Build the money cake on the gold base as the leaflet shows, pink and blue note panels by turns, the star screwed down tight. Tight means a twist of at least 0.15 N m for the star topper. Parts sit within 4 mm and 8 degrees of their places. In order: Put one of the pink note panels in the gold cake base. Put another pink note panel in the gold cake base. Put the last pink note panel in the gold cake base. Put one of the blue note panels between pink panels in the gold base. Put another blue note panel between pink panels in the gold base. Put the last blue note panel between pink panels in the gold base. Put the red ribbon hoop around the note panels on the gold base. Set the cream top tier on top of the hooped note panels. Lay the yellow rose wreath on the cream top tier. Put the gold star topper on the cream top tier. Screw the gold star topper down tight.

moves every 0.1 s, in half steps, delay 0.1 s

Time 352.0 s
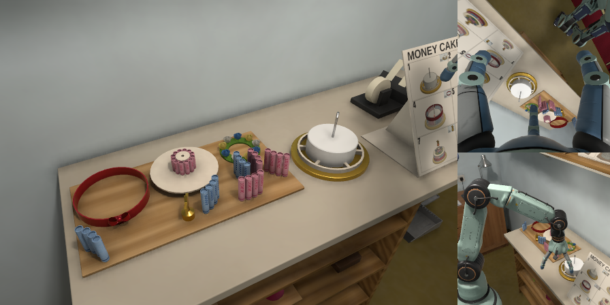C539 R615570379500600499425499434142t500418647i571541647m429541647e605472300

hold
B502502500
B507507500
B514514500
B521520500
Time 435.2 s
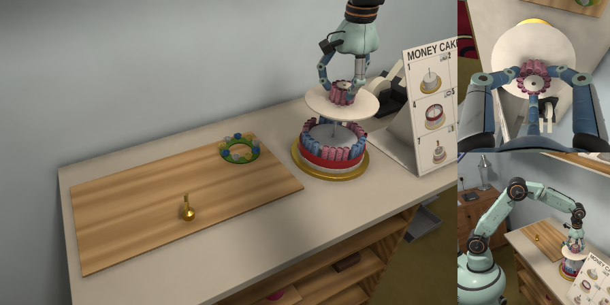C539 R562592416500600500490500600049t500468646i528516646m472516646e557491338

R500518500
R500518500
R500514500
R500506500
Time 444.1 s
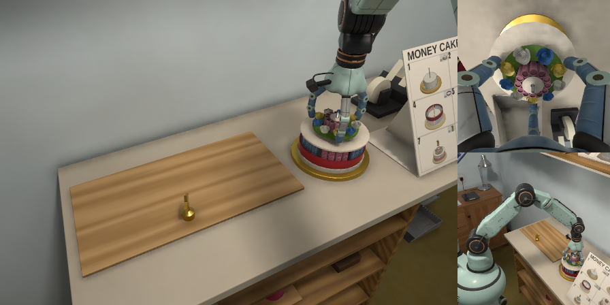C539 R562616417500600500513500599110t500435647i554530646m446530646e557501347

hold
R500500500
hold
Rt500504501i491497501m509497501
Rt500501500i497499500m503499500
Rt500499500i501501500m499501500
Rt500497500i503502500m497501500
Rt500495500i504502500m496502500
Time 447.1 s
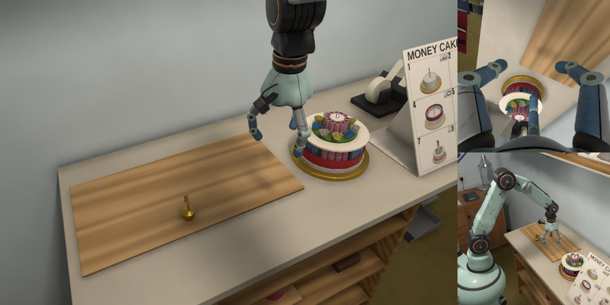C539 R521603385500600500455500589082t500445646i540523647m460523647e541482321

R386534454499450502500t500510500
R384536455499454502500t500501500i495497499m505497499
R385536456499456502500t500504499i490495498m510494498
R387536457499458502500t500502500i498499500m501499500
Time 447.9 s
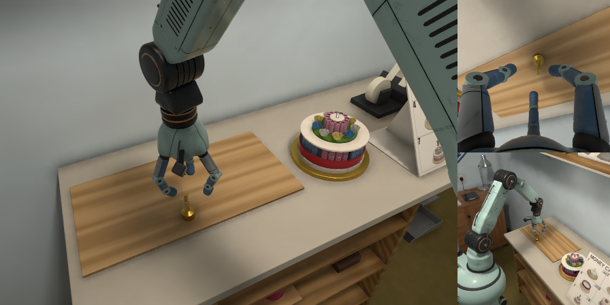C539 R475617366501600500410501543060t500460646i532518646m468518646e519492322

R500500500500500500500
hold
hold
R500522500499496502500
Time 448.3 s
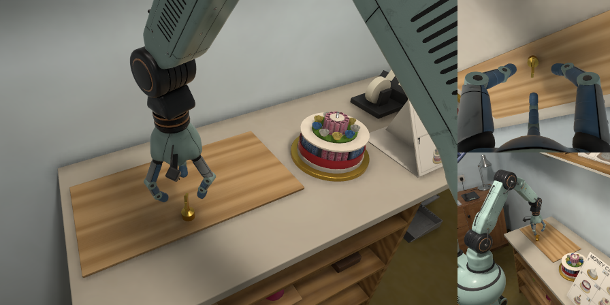C539 R474617365500600500409500541066t500459646i536521646m464521646e518493321

R501544498499492502500
R501556498500490500500
R501558498500490500500
R502556496500490500500
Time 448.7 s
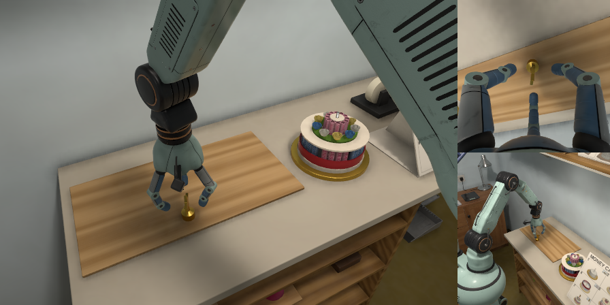C539 R474625365500600500407500537066t500459646i536521646m464521646e515497324

R504548497502492501500t500505500i495497500m505497500
R503528499t500512500i490494500m510494500
Ri490494500m510494500
R500500500t500512500i490494500m510494500
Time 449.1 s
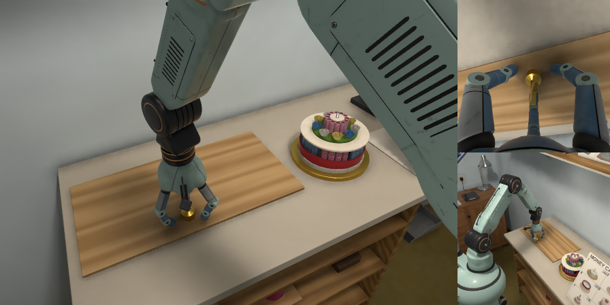C539 R474635365500600500405500531057t500464646i532518647m468518647e512502328

Rt500511500i490494500m510494500
Rt500511500i490494500m510494500
Rt500510500i490494500m510494500
Rt500503499i496497498m505498498
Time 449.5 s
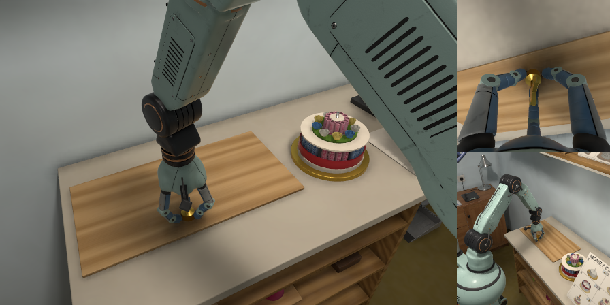C539 R474635365500600500405500532028t500479647i520511647m480511647e512502328

Rt500506497i492495495m509495495
Rt500510494i487493492m514492492
R502498501t500511495
R511478506m513492493
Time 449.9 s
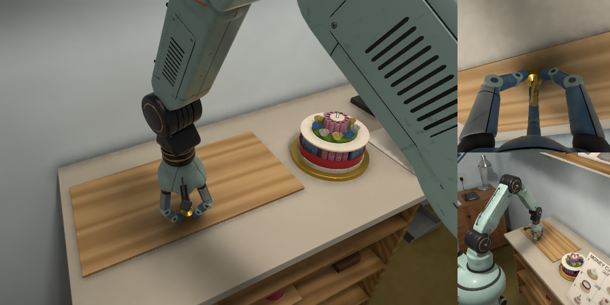C539 R474635365500600500405499532022t500482646i517509646m483510646e512502328

R527456514500496500500i487493494
R557446534500474500500t500510495i487493493
R582448550500454500500i486492493m514491492
R596454557499448497500
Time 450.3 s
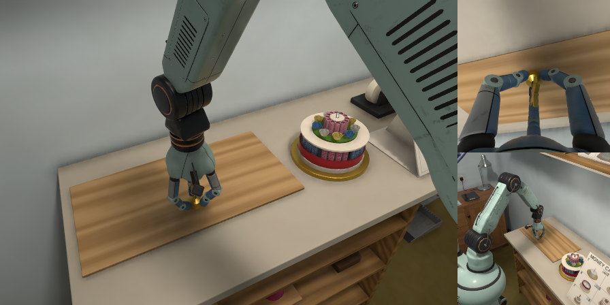C539 R481627369499600500403499523022t500482646i517510646m483510646e518497327

R602458560501448498500
R600460559501450498500t500511495
R602460560501450498500
R602460560501452498500
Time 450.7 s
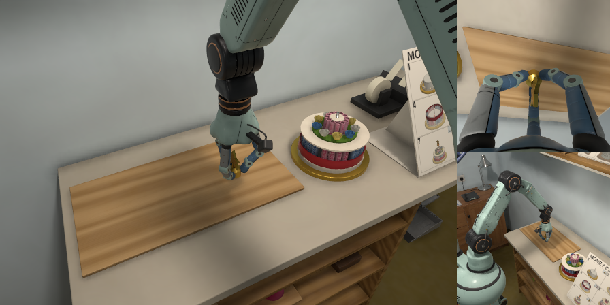C539 R503618381499600500401499485022t500482646i517509646m483510646e531491328

R601458562501452498500
R603458563501450498500
R600462559502450496500
R602460560502450496500
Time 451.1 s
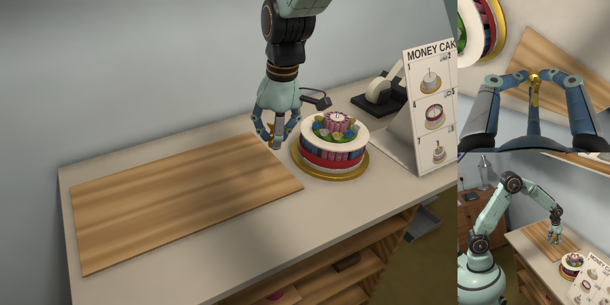C539 R525608395499600500414499450022t500482646i517509646m483510646e542488330

R601460562501450498500
R601460562501452498500
R598462558501452498500
R587466550501458498500
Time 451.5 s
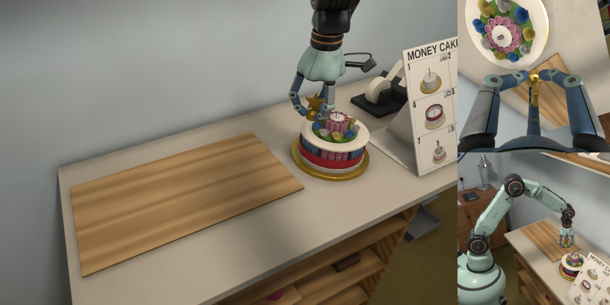C539 R547600408499600500438499422021t500482646i517509646m483510646e551489334

R567474540501466498500
R537490524501480498500
R511508508
hold
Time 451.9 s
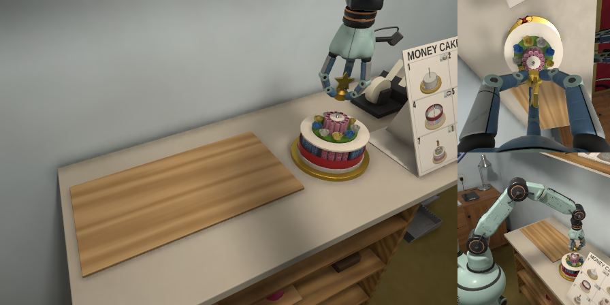C539 R562594417499600500460500409021t500482646i517509646m483510646e557492339

hold
hold
R500516500498500499500
R502532501496500500500
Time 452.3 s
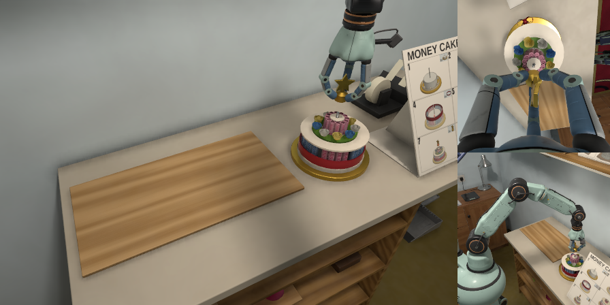C539 R562595417500600500460500409021t500482646i517509646m483510646e557492339

R504536502494502499500
R502532501496502500500
R500526500497500501500
R500520500i486493493m513490492
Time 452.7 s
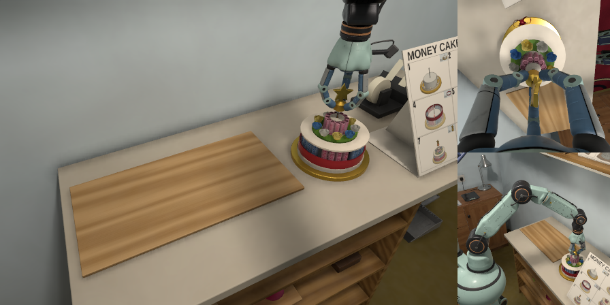C539 R562602417500600496459497409021t500482646i517509646m483510646e557496343

hold
hold
R500500500
hold
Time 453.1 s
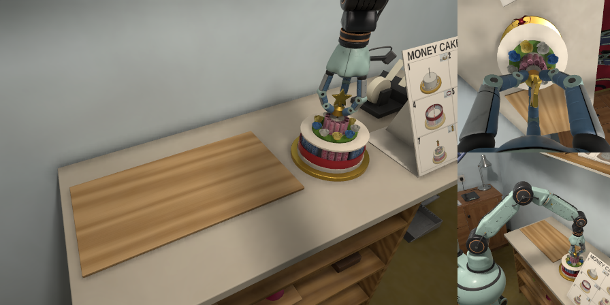C539 R562605417500600496459496409021t500482646i516510646m483509646e557498344

R500502500
R500508500
R500514500500508500500
R500510500500548500500
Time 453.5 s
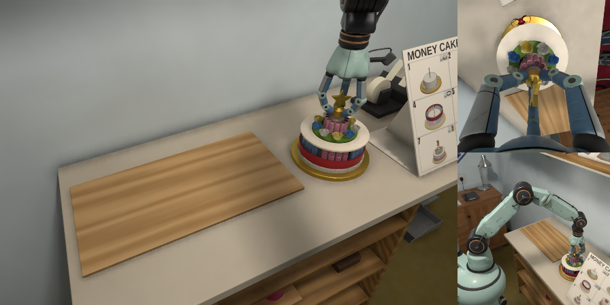C539 R562606417500600496458496409021t500482646i516510646m483509646e557498344

R501504498500592500500
R501502498500612500500
R501502498500616500500
R501502498499618502500i488492494m514491493
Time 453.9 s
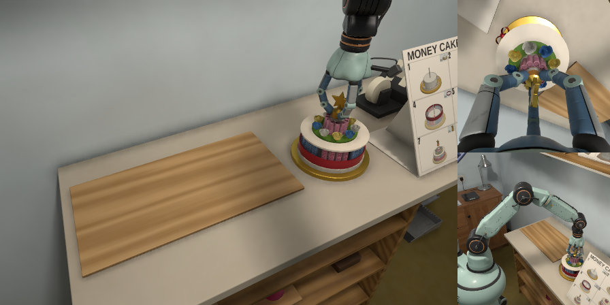C539 R562607417498600497410496456021t500482646i516509645m483509646e558498345

R499502497499616502500
R499502497500616500500
R499502497500618500500
R499502497499616502500
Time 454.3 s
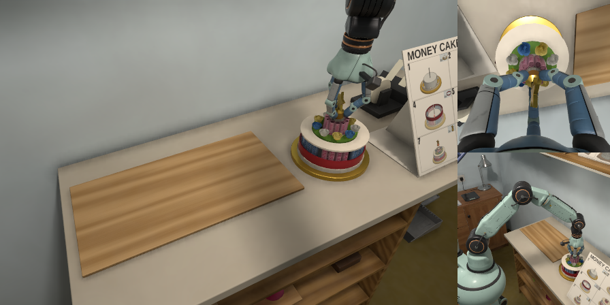C539 R562607416496600500409496541021t500482646i516509645m483510646e558497343

R499502497499616502500
R499502497499616502500
R497502496500616500500
R496502498500618500500
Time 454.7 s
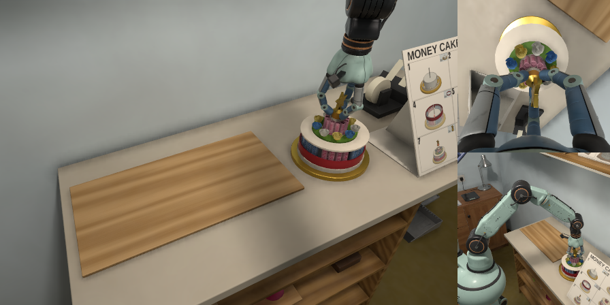C539 R562607416497600503472496596021t500482645i516510646m483510646e558495342

R498502499499618502500
R498502499499616502500
R498502499500616500500
R498502499500618500500
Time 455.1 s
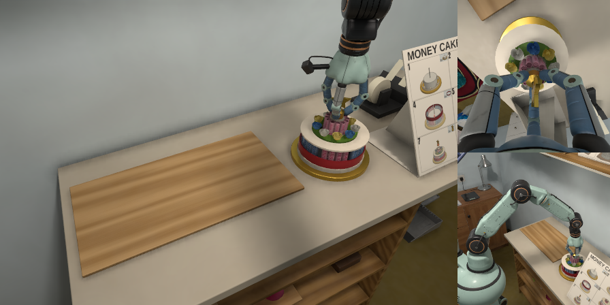C539 R562607417501600504557496582021t500483645i517510646m483510646e557495342

R498502499499616502500
R497502501499616502500i486492492m512489492
R497502501500616500500
R497502501500618500500
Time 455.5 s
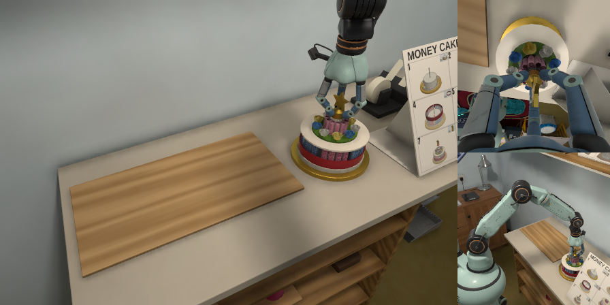C539 R562607417503600502600497509021t500482645i517509646m484510645e556496342

R499502502500616500500
R500500500499614502500
R500502500499616502500
R500502500500616500500
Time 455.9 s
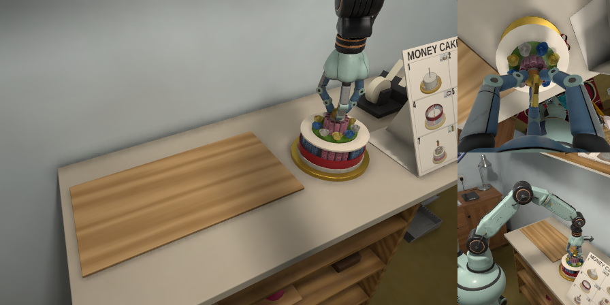C539 R562607417503600498570496429021t500482646i517509645m484510645e556497344

R500500500500610500500
R500500500500568500500
R500502500500524500500
Ri486493494
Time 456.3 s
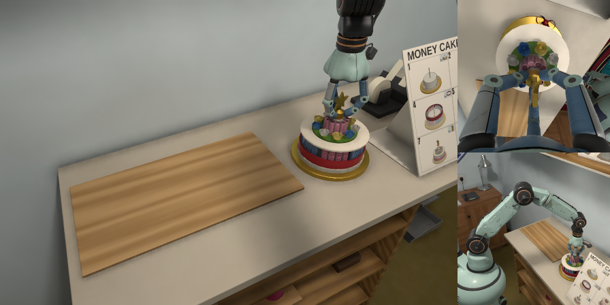C539 R562607417502600497515496401021t500482646i517509645m483510645e557498345

hold
Rt500509496i490495495m509492495
R498500499504500502500t500503499i497498499m503497499
R499500497507498504500t500499500i501500500m499501500
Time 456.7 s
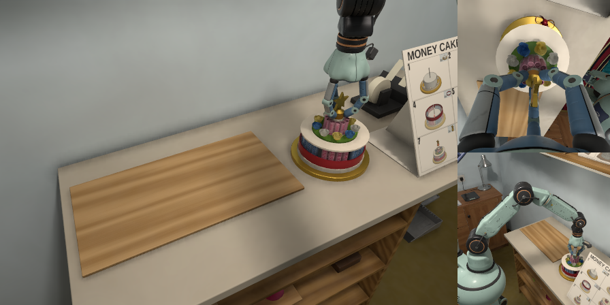C539 R562607417502600497514497401022t500482646i517509646m483510645e557498345

R499500497505496503500t500497500i503501500m497502500
R499500497501484503500t500496500i504503500m496503500
R500500500500444500500t500492500i507505500m493504501
R500500500500404500500t500492500
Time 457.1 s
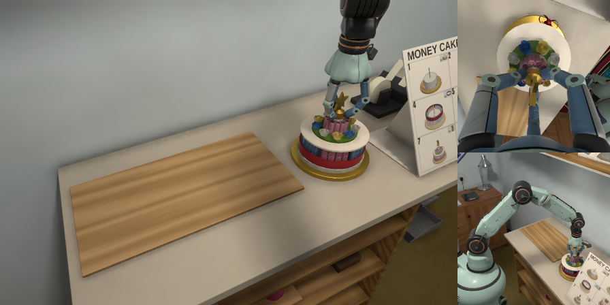C539 R562607416500600500525500403030t500477646i520511646m480512645e557497343

R500500500500388500500t500495501
R500500500500382500500t500498500
R500500500500382500500
R500500500500382500500i500500501
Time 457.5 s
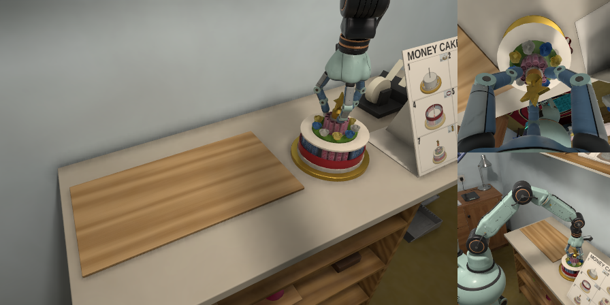C539 R562607416500600500589500455042t500471647i525515646m475514646e557497343

R502500501500382500500
R502500501500382500500
R500500500500384500500
R500500500501382498500
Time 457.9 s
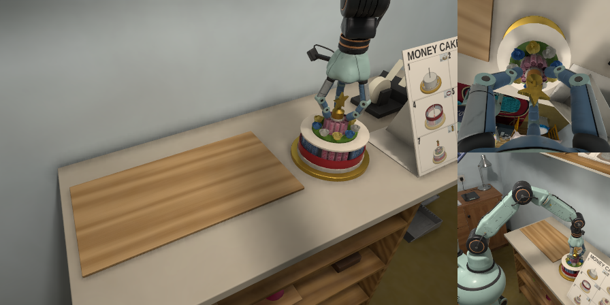C539 R562607416500600500591500541042t500471646i525515647m475514646e557497343

R500500500501384498500
R500500500500382500500
R500500500500382500500
R500500500500384500500
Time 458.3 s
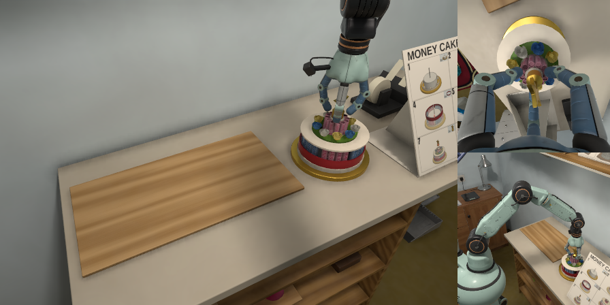C539 R562607416500600500525500597042t500471646i525515647m475514646e557497343

R500498500500382500500
R500500500500382500500
R500500500501384498500
R500500500501384498500
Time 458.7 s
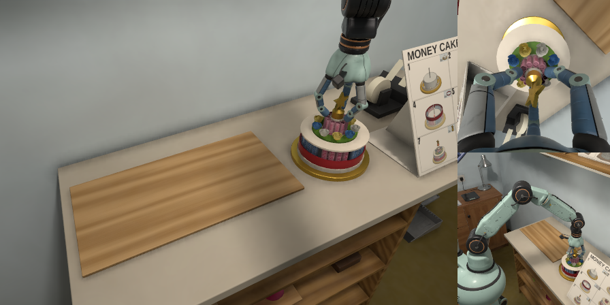C539 R562607416499600500441500581042t500471646i525515647m475514646e557497343

R500500500499382497500
R500500500499382497500
R499500502500380500500
R500500500500390500500t500505500i494497499m505497500
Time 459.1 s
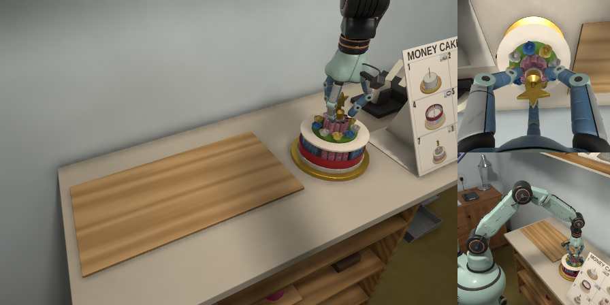C539 R562607416500600500400500504042t500471646i525515647m475514646e557497343

R500500500500432500500t500511500i489494499m510494500
R500500500500476500500t500511500i489494500m510494500
R500500500t500508500i494496500m506496500
Rt500502499i497498498m504498498
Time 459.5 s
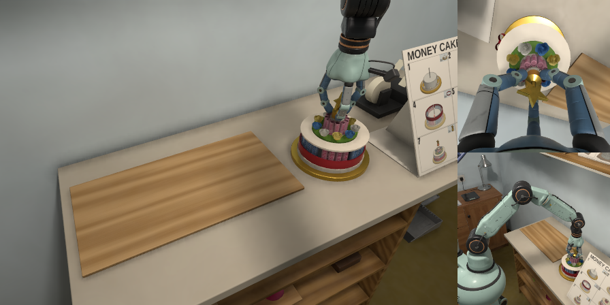C539 R562607417500600500407500463024t500480647i517510647m483510647e557497343

Rt500506496i492495494m509495494
R500502500500508500500t500510495i487492492m514492492
R500500500500550500500t500510495
R500498500500594500500
R500498500500614500500i486493493
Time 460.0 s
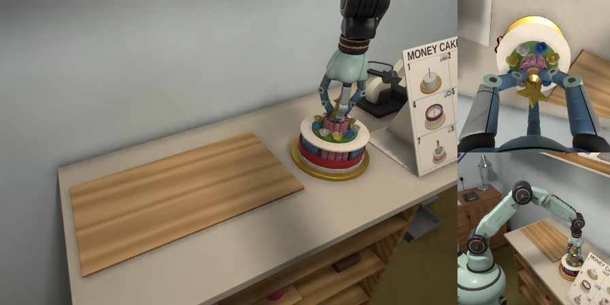C539 R562607417500600500402500478022t500481646i516509645m484510646e557497343

R500500500500620500500t500510495m514491492
R500500500500620500500
R501498498501620503500
R501500498501616503500
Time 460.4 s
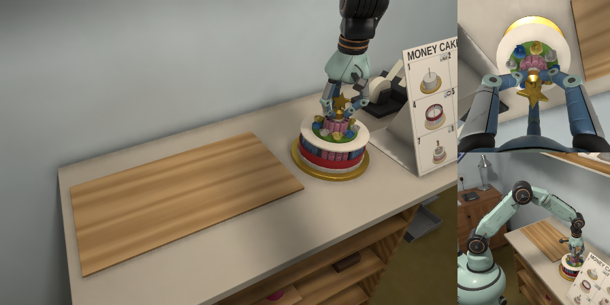C539 R562608417500600500421500561021t500481645i516509645m484510646e557497343

R501500498499618502500
R501498498500618500500
R501500498500616500500
R501500498499618502500
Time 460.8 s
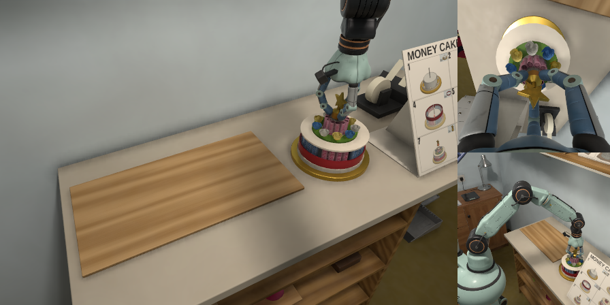C539 R562608417500600500498500600021t500481645i516509646m484510646e557497343

R501500498499618502500t500509496i485494492m513490492
R499500497499618502500
R499500497499618502500
R499500497500616500500
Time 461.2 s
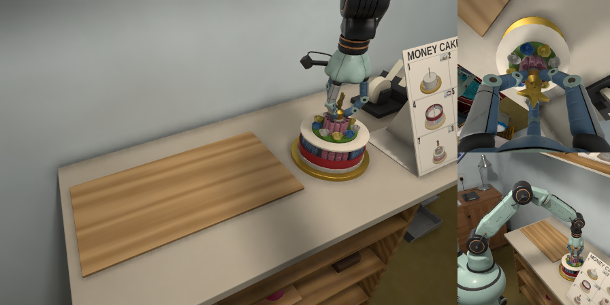C539 R562608417500600500577500564021t500481645i516509645m484510646e557497343

R499500497500618500500
R499500497499618502500
R499500497499620502500
R499500497500618500500
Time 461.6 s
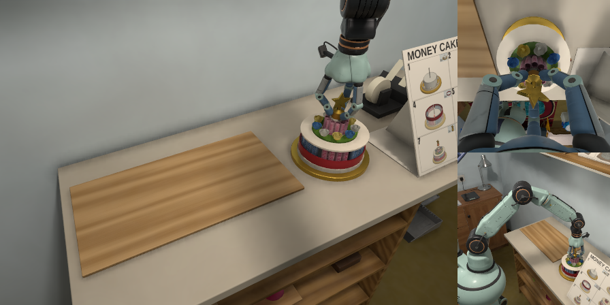C539 R562608417500600500598500481021t500481645i516509645m484510645e557497344

R499500497500620500500
R499500497499620502500
R498500499499612502500
R498500499500566500500
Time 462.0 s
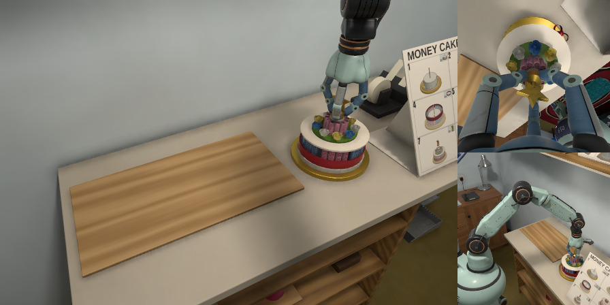C539 R563608417500600500546500411021t500481645i516509645m484509645e557497343

R498500499500522500500
hold
R498500499500500500500
hold
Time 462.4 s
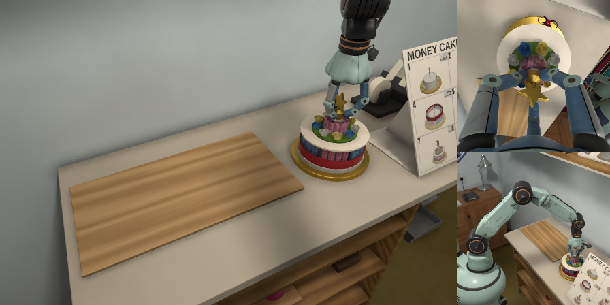C539 R562608417500600500517500401021t500481645i516509645m484509645e557497344

Rt500507497i488496495m510492495
Rt500503499i496499499m503497499
R498498499t500499500i501501500m499501500
Rt500497500i503502500m497502500
Rt500495500i504502500m496503500
Rt500492500i507505500m493504500
Rt500494501
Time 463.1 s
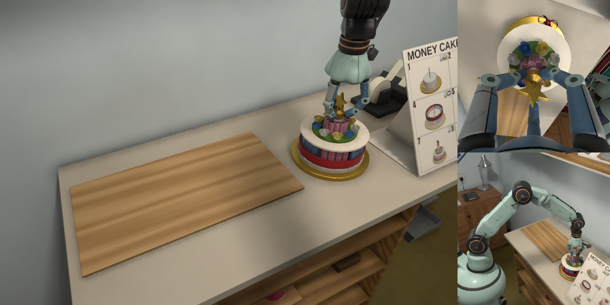C539 R562608417500600500517500402028t500477646i519510646m481511646e557497343

Ri504503501m496502501
Rm498501501
R500500500500496500500
R500500500500486500500
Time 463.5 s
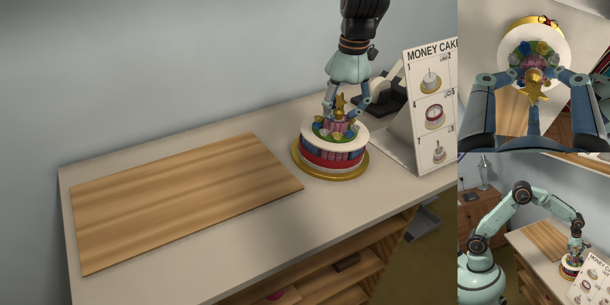C539 R562608416500600500518500402041t500471647i525514646m476514647e557497343

R500500500500446500500
R500500500500406500500
R500500500500388500500
R500500500501384498500
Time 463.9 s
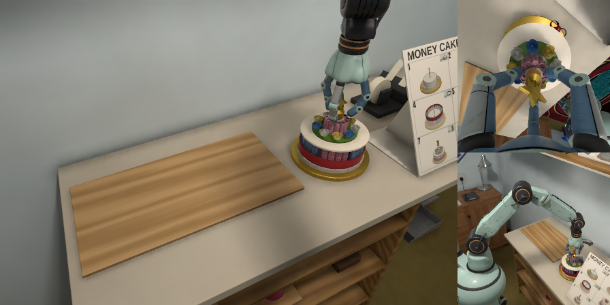C539 R562608416500600500554500416041t500471647i525514647m475514647e557497343

R500500500501384498500
R500500500500384500500
R500500500500386500500
R500500500500384500500
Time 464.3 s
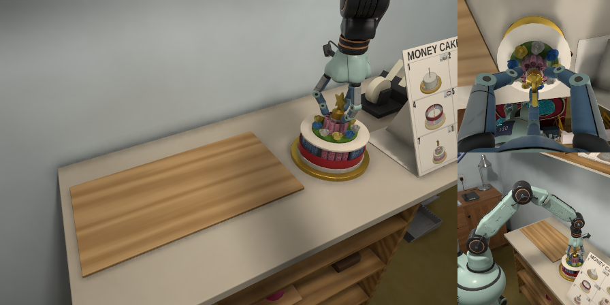C539 R562608416500600500599500488041t500471647i525514647m475514647e557497343

R500498500500382500500
R500500500501384498500
R500500500501384498500
R500500500500384500500
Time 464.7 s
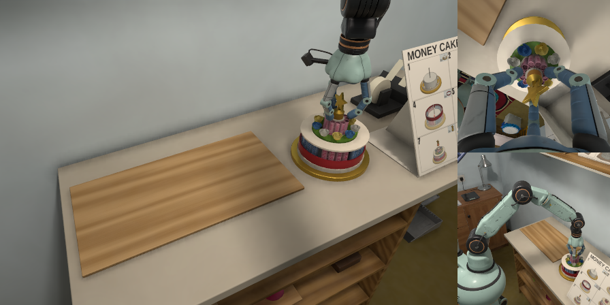C539 R562608416500600500572500569041t500471647i525514647m475514647e557497343

R500500500500384500500
R500500500501384498500
R500500500499384497500
R500500500498384499500
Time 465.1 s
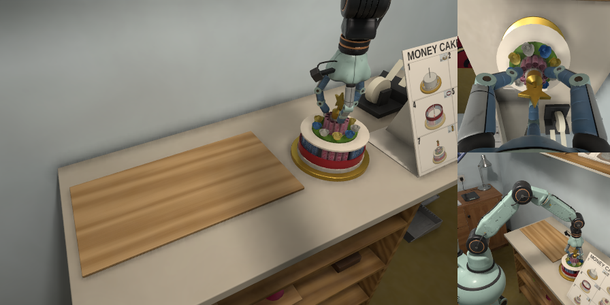C539 R562608416500600501493499600041t500471647i525514647m475514647e557496343

R500500500500382500500
R500500500500382500500
R500500500501384498500
R500500500501384498500
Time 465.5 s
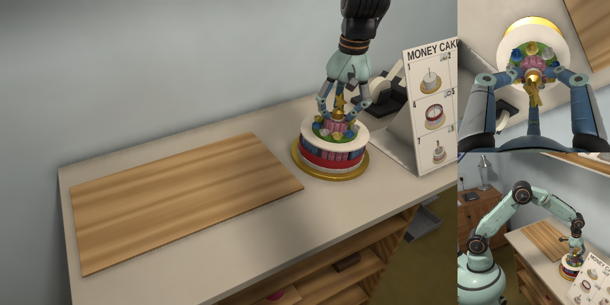C539 R562607416500600500419500558041t500471647i525514647m475514647e557497343

R500500500501384498500
R500500500500392500500t500506500i495497500m506497500
R500500500500432500500t500512500i489494500m511494500
Rt500512500i489494500m511494500
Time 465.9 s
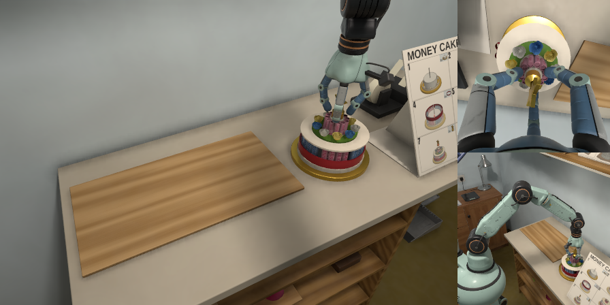C539 R562607416500600500403500477039t500472647i524514647m476514647e557497343

R500500500500496500500t500502499i497498499m503498499
Rt500505496i495497496m507496495
Rt500510494i489494493m513492492
R500500500500508500500t500513494i487492492m515491491
